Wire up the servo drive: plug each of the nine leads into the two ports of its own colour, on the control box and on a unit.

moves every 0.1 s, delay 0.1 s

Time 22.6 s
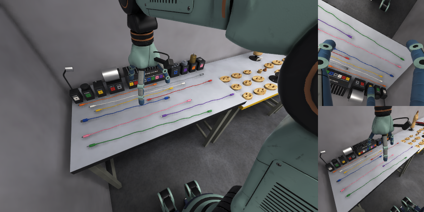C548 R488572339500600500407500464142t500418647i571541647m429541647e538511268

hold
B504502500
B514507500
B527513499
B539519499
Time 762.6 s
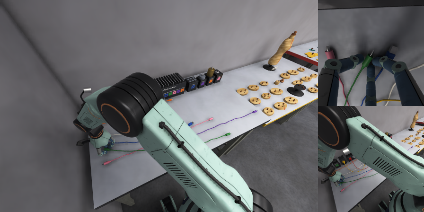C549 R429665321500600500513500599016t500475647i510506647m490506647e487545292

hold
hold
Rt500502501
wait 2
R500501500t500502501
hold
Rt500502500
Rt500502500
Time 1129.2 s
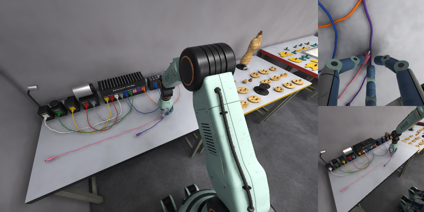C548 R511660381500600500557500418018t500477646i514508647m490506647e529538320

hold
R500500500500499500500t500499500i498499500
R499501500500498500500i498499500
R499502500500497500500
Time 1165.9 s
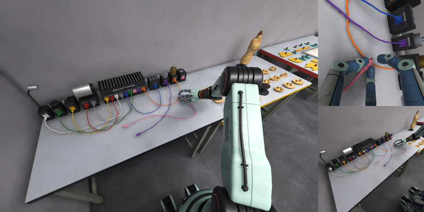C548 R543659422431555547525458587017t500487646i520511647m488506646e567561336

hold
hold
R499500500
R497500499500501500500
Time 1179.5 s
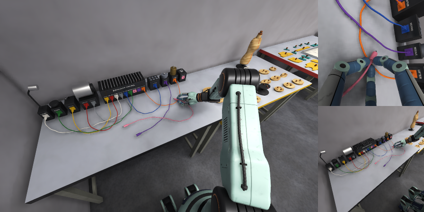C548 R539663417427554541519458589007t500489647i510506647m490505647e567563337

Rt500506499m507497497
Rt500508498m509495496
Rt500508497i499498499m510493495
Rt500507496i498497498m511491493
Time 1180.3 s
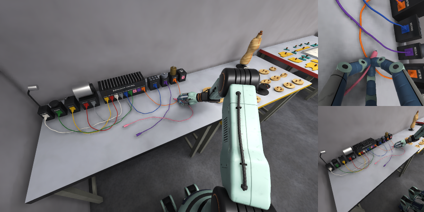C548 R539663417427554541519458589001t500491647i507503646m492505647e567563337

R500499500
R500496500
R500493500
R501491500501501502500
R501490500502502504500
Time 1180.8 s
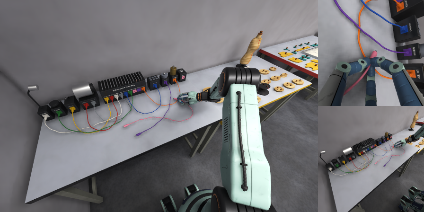C548 R539662417427554541519458589001t500491647i507503646m492504647e567562337

R501489501503503506500
R503490500503503506500
R504492500503502504500
R503495500502501503500
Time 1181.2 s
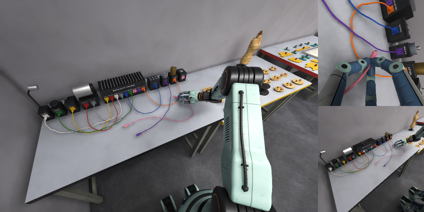C548 R540657417425547546525456586001t500491647i507503646m492504647e568561336

hold
R500500500501500501500
R500500500
hold
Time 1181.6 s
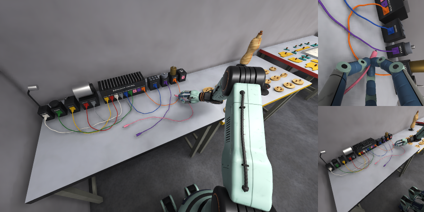C548 R540655417424544548527455585001t500491647i507503646m492504647e569561336

hold
R502499501500501500500
R505497502500502500500
R510495503500504500500
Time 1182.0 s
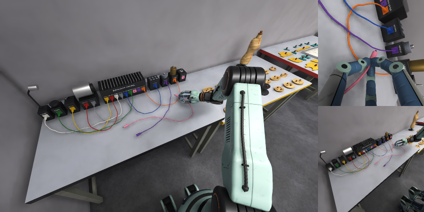C548 R541655417424543549528455584001t500491647i507503646m492504647e569561336

R515494504501506500500
R520493506502508501500
R524493508502509501500
R525494508502510500500
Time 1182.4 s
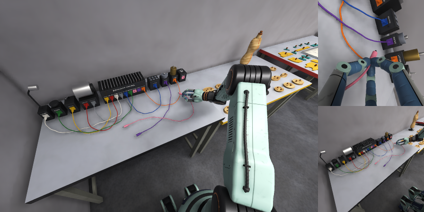C548 R549652420429542557537453580001t500491647i507503646m492504647e571559334

R524496509502511500500
R523498512502512501500
R521499514502511501500
R520499517502512500500
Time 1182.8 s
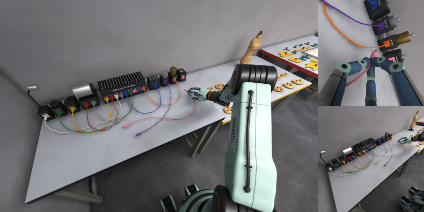C548 R559651425439540569550452572001t500491647i507503646m492504647e574558333

R518499520503512500500
R513500523503512501500
R509500525502512501500
R504500526502512501500
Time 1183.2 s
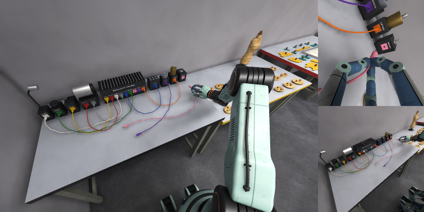C548 R567650435452536580562450561001t500491647i507503646m492504647e574560334

R500500527502511500500
R495502526502509500500
R490503526502507500500
R488503525501504500500
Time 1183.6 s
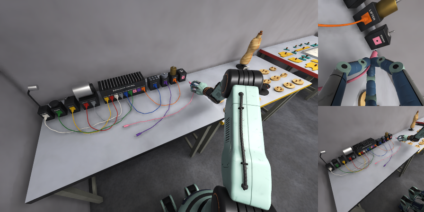C548 R566651446463534587570449550001t500491647i507503646m492504647e570564337

R487504524500502500500
R488505523
R488506521501501500500
R491506519
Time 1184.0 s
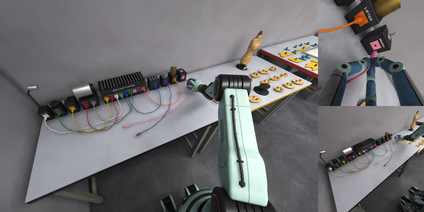C548 R561653457466533588572449547001t500491647i507503646m492504647e566571340

R493505515
R496502510
R498500507
R499500503
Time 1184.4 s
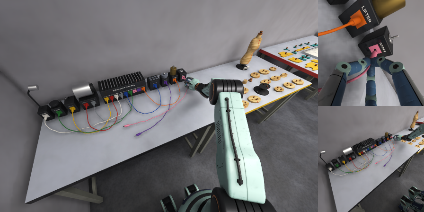C548 R559654463466533588572449547001t500491647i507503646m492504647e564578342

hold
hold
R500500501499500500500
R500501502
R500502503499500499500
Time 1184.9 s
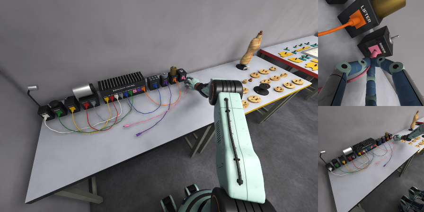C548 R558654463466533588572449547001t500491647i507503646m492504647e564579342

R500502504499500499500
R499502505
R499503504
hold
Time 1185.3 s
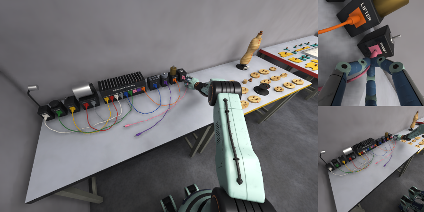C548 R558655465466535588571449548001t500491647i507503646m492504647e564581343

hold
hold
R501500501
R501500502
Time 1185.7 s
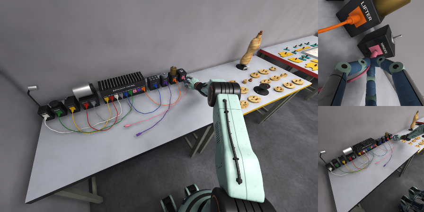C548 R558656466466535588571449548001t500491647i507503646m492504647e564582343

R500500502
R499499502
R498499503
R498499503
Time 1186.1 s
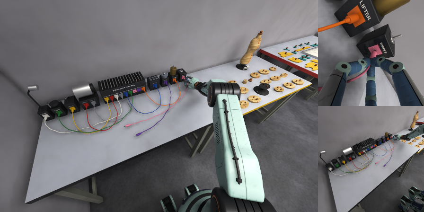C548 R558655466467535588572449548001t500491647i507503646m492504647e564582343

Rt500502500i500503501m502499499
R499500502t500503500i500504502
Rt500504500i500505503m504498499
Rt500505499m506496498
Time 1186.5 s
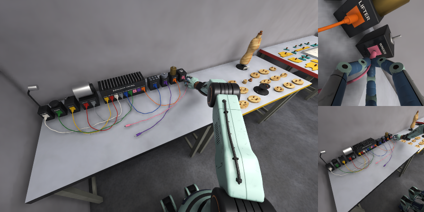C548 R558655467467535588571449548003t500491647i507505647m491506647e564583343

Rt500505498i499500500m508494496
Rt500505497i500497499m509492495
R498501502
R497502501
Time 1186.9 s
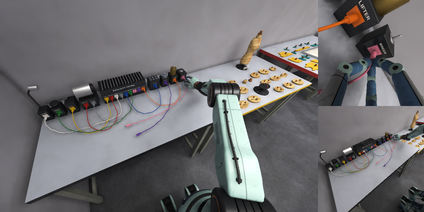C548 R558655467467535588571449548003t500492647i507506648m492506648e564583343

hold
R497501501
hold
hold
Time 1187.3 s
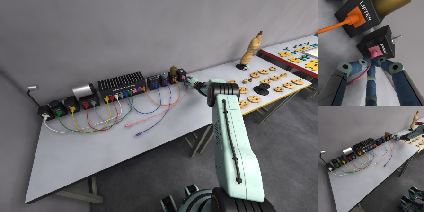C548 R558656467467535588572449547003t500491647i508505648m492505648e564583343

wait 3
R498500502
hold
R498501502
hold
R497500503
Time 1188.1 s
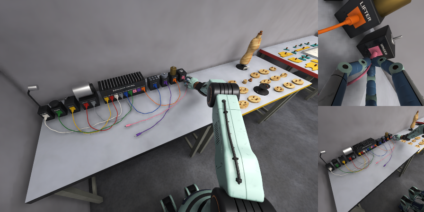C548 R558656467467535588572449547003t500491647i508505648m492505648e564583343

Rt500501499i499498497m502498498
Rt500502498i498497496m504497497
Rt500503497i498496496m505496496
R497501502t500505497i497496496m507495495
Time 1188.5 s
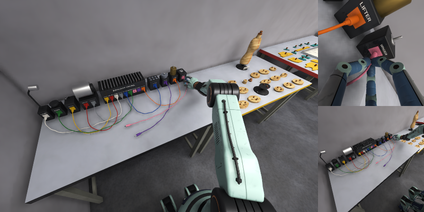C548 R557656467467535588572449547003t500491647i508504646m491505647e563583343

Rt500506497i498498499m508494495
Rt500507498i499500502m510493495
hold
hold
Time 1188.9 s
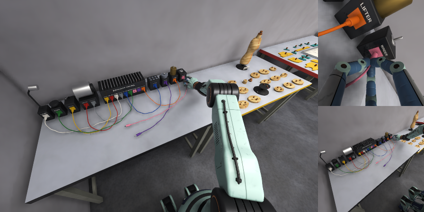C548 R557656467467535588572449548001t500491646i506502645m491505646e563583343

hold
R499501503t500501499i501502500m502498499
R499500503501499501500t500502499i501504501m503497499
R499500503502499501500t500503499i502505501m505496498
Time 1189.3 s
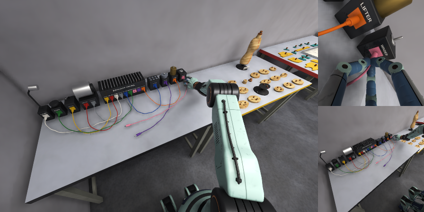C548 R557656467467535588572449548002t500491647i506502646m491505647e563583343

R499501503502499501500t500505498i502506502m507495497
R498501503502499501500t500506498m509494496
R498501503502499501500t500507498i503505503m510493495
R498501503502499501500
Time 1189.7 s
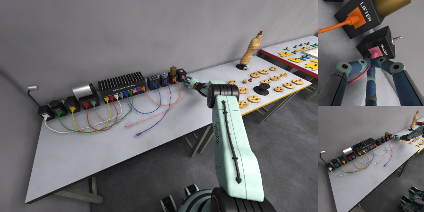C548 R557656467465532588572449547002t500491647i506505646m491505648e564585344

R498500504502499501500
R498500504502499501500
R498500504502499501500
R498499504502499501500
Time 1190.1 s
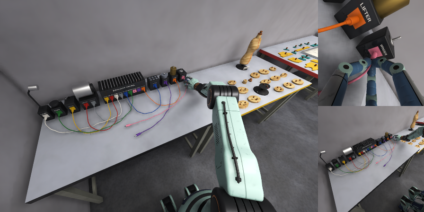C548 R557656467463530588572448547002t500492647i506506647m492506648e565586344

R497499504503500501500
Rt500500499i499496499m502497498
R497499504502499501500t500500498m503495497
R498499504502498501500t500500497m504493495
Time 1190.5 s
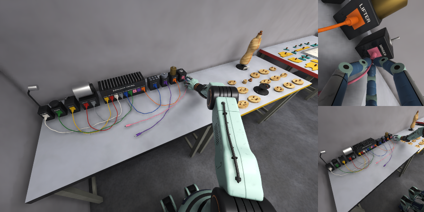C548 R557656467463527589572448546005t500492647i509508649m492506648e565587344

R499501503502499501500m506492495
R499502502502500501500t500504497i498498498m507492495
R499502502502499501500t500507498m508493496
R499501502502499501500
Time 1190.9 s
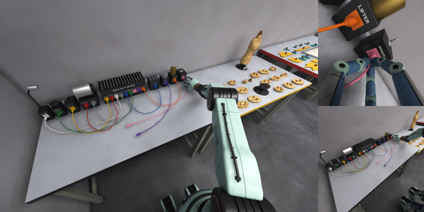C548 R557656468461524589572448545004t500489646i508504647m492504646e565589344

hold
R498500502502499500500
R498500502503499501500t500504500i500500501m502500500
R499499503t500506500i499501501m503499500
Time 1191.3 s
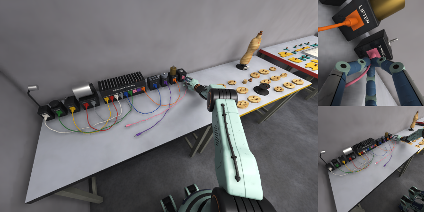C548 R557656468460521589572447545003t500490647i507504646m492504647e566591344

R499499503502499501500t500508500m504498499
Rt500508498m506496498
Rt500508497i499499499m508493496
Rt500506495i498497498m509490494
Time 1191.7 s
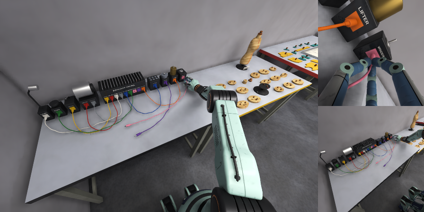C548 R557656468459518589572447544003t500493648i507506648m491507648e566593344

hold
hold
R499500502
hold
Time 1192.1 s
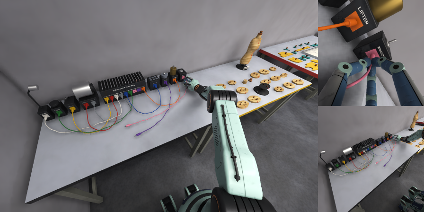C548 R557656468459518589572447544002t500492647i508505647m492506648e566593344

hold
R499499502
hold
R499500503
R499501503
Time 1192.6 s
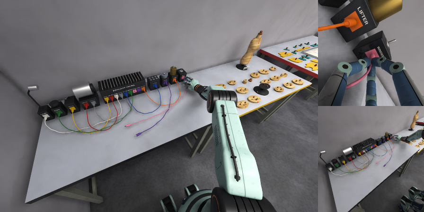C548 R557655468459518589572447544002t500491647i508504647m492505648e566593344

R499501503t500501500i499500500m501498499
R498501503t500501499m502497498
R498501504t500502498i498499499m503496496
R497501504t500504497m505494495
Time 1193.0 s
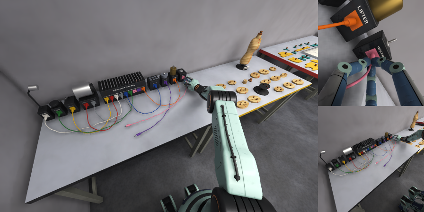C548 R557656469459518589572447544003t500491648i507504647m491506648e567594344

Rt500506496m507493495
R497501503t500507497m509493496
R497501504
R498500504
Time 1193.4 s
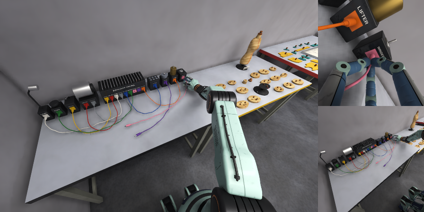C548 R557656469459518589572447544003t500490646i507504646m491504646e566594344

hold
R499500504
R499501504
R498502504
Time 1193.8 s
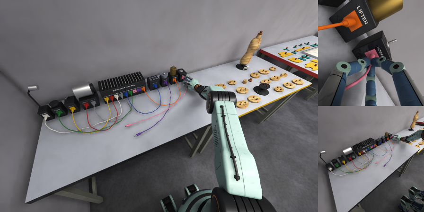C548 R557655469459518589572447544002t500490647i507504646m492504647e566594344

Rt500503500i499501501m503499499
R497502503t500505499m504499499
R496502503t500506498m505499498
R496502504t500508497i499502502m507497497
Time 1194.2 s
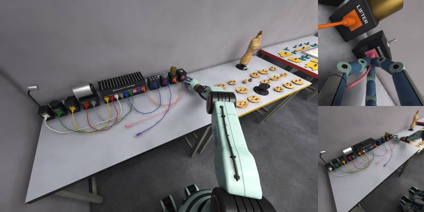C548 R557656469459518589572447544003t500490648i507504646m491505647e566595344

Rt500508496m508495495
R496501505t500509495i499501501m509493494
hold
R497501505
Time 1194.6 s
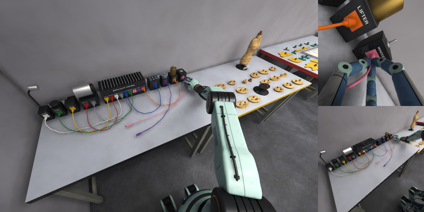C548 R557656469459518589572447544002t500492647i507505647m491506647e566595344

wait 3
R497501505
R497501506
hold
R498502506
hold
R497502506t500501499i501500500m502498499
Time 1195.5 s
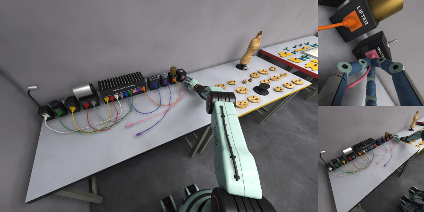C548 R557656470459518589572447544002t500491647i507504647m491505647e566595345

Rt500502499m504497499
R496502507t500503498m505496498
Rt500506497m507495497
R495501506t500508497i500502502m508495496
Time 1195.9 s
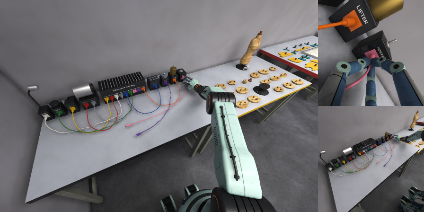C548 R557656470459518589572447544003t500490647i507503645m491505647e566596344

Rt500510496i500502503m510495495
R496501507
R497502507
hold
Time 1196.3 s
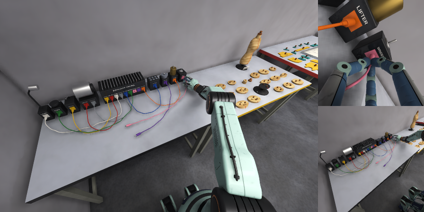C548 R557656470459518589572447544002t500490647i507503646m492505647e566596345

hold
R497502506t500503499i500501501m503498499
R497502504t500505498i501502501m504498497
R498502502t500507497m505497496
R499502500t500509496i501503502m507496495
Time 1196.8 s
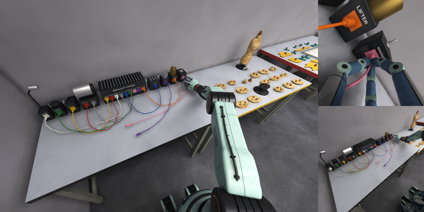C548 R557656470459518589572447544003t500490648i507504646m491505648e566595345

R499501499t500509495m509494495
R500501499t500510494i501501502m510492494
hold
hold
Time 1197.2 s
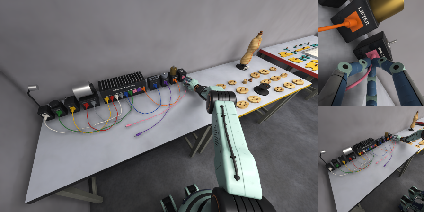C548 R557656469459518589572447544003t500492647i507506647m492507647e566594344

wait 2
Rt500487499i509505500m491505500
Rt500489497m491505499
Rt500489497i509505499
Rt500493500i509505499m494503500
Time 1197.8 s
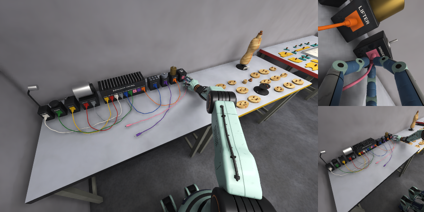C548 R557656469459518589572447544015t500485645i513508647m488509646e566594344

Rt500498503i505502500m498500501
Rt500500503m500499500
Rt500502502
Rm501499500
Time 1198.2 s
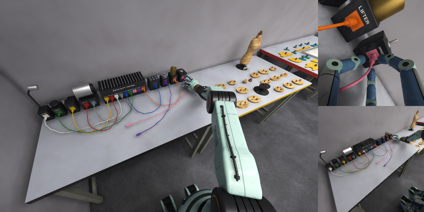C548 R557656469459518589572447544027t500479646i520512647m483511647e566594344

hold
hold
R500495499499501500500
R501489496
R503480492498500500500
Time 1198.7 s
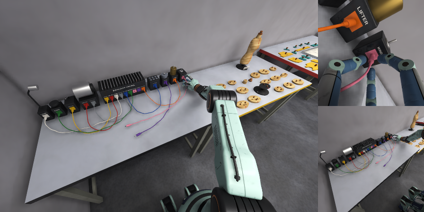C548 R561658466460519590573447543026t500481647i520512647m483510647e570596342

R505474488497500499500
R503470478496498498500
R497471468494496496500
R485477463493493496500
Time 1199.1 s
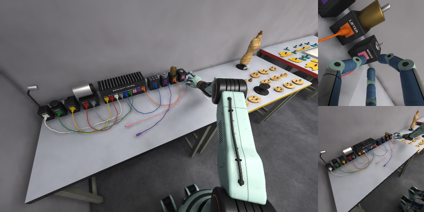C548 R563647459459524588571448547025t500481647i520512647m483510647e570580339

R474485463493491497500
R468492465493491498500
R466495464494490498500
R465496463494489498500
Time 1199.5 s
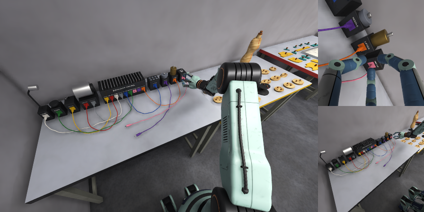C548 R547638444450534580562450560025t500481647i520512647m483510647e563557335

R465497464495488498500
R464499465495487498500
R464501466495486497500
R464503467496485497500
